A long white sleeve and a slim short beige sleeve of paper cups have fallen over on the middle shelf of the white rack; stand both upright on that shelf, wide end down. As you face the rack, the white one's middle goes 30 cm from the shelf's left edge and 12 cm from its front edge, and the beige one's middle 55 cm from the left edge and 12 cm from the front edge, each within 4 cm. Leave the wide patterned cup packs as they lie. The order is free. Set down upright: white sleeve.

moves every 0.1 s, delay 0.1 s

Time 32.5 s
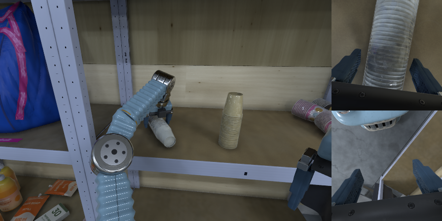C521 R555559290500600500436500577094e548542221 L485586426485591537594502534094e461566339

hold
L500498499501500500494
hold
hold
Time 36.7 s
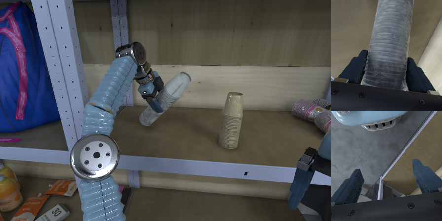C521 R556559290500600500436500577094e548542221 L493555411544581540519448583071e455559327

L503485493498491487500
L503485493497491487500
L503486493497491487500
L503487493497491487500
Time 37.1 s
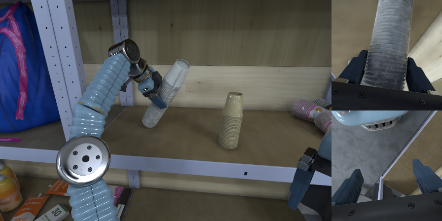C521 R556559290500600500436500577094e548542221 L494550409552574543500450587071e452558324

L502487494497491487500
L502488495497491487500
L502490495497491488500e484505495
L502490494497491488500e481508497
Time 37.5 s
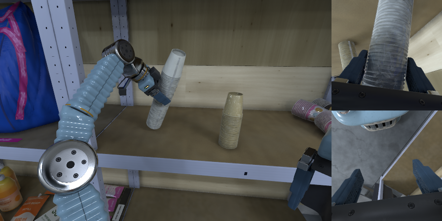C521 R556559290500600500436500577094e548542222 L495546407559565548478457587071e448557319

L501491495496491487500e481509497
L501492495496491487500e482510497
L502494495496491487500e482511497
L502495496496491488500e483511497
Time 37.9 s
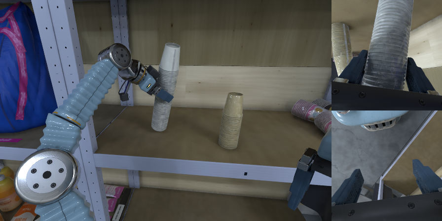C521 R556559290500600500436500577094e548542221 L496543405564555553455470584071e438562317

L501496496496490488500e484511497
L501497496496490488500e484511497
L500499497496490488500e484511497
L500500497496491488500e485511498
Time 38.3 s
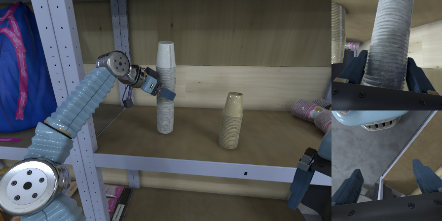C521 R556560290500600500436500577094e548542221 L497543404565547560438485577071e431566315

L500500498496492489500e488511499
L500500498497492491500e490510501
L500501498498494494500
L499501498499497496500e494507502
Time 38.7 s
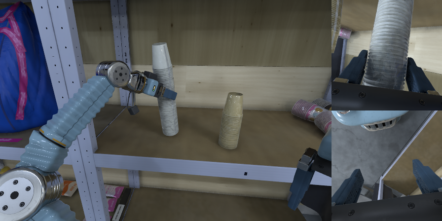C521 R556560290500600500436500577094e548542221 L497544404564541565429497571071e427570315

hold
hold
hold
L499498498499500501500
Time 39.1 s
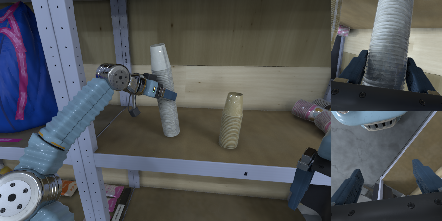C521 R556560290500600500436500577094e548542221 L497545404564540566428500570071e426571315

L499498498498501502500e503501507
L499498497497501503500e505502510
L498499497496502504500
L497499497495502505500
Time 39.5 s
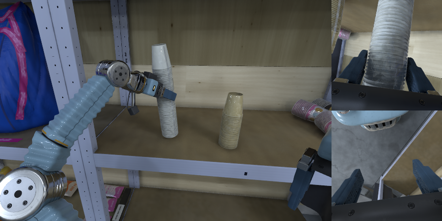C521 R556559290500600500436500577094e548542221 L496545403563545563429500571071e427571317

L498498496495502506500
L498498496495502506500
L498498496495503505500
L498499497496502504500
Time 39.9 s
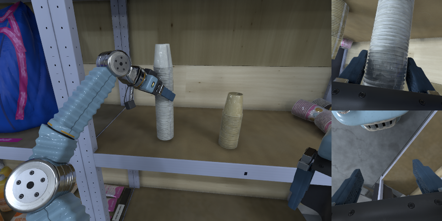C521 R556559290500600500436500577094e548542221 L495545402561556557432500573071e432568319

hold
L500498498500500501500
L500498498500500500504
hold
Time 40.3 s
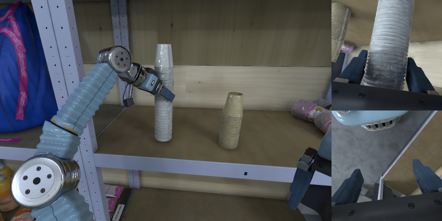C521 R556559290500600500436500577094e548542221 L495545402560559554433500574070e435567320

L499497499500500500500
hold
L500498498
hold
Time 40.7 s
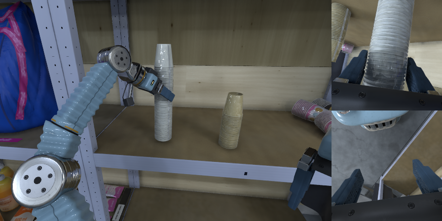C521 R556559290500600500436500577094e548542221 L495545402560559554433500574070e435566320

hold
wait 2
L500499499
L500500499
L499501498
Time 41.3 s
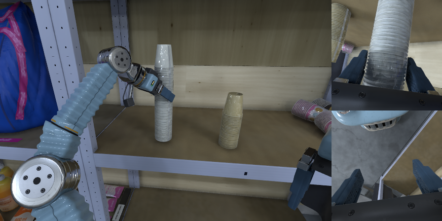C521 R556559290500600500436500577094e548542221 L495546402560559554433500574070e434567320

L499501498
L500500498
L500499499
L500499499
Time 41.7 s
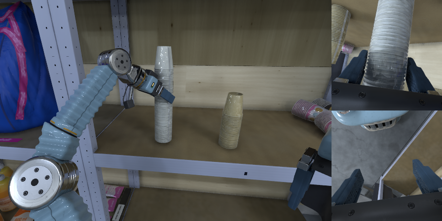C521 R556559290500600500436500577094e548542221 L495547402560559554433500574070e433567320

L500500498
hold
L500499498
hold
